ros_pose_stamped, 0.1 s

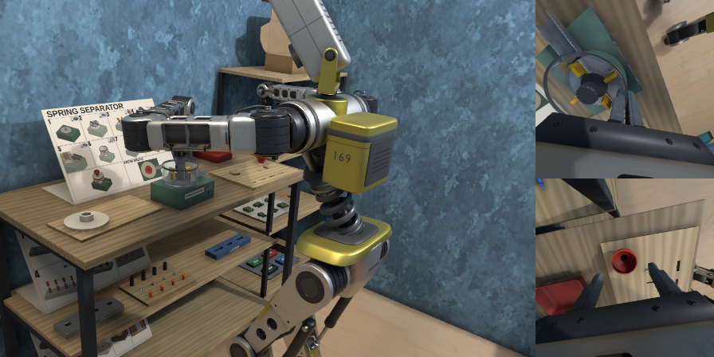R 565 -427 103, 0 0 -100, -100 -7 0, 79. L 456 109 108, 0 0 -100, -77 64 0, 4. Base. Camera -536 1004 573, 56 -76 -33, -79 -61 8
right_pose: {position: {x: 0.5646, y: -0.4275, z: 0.1030}, orientation: {x: -0.731, y: 0.682, z: 0.001, w: 0.000}}
right_gripper: {position: 0.0790}
left_pose: {position: {x: 0.4562, y: 0.1093, z: 0.1076}, orientation: {x: -0.426, y: 0.905, z: 0.001, w: 0.001}}
left_gripper: {position: 0.0043}
base: {forward: 0.0000, left: 0.0000, turn_left: 0.000}

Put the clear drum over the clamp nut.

left_gripper: {position: 0.0183}
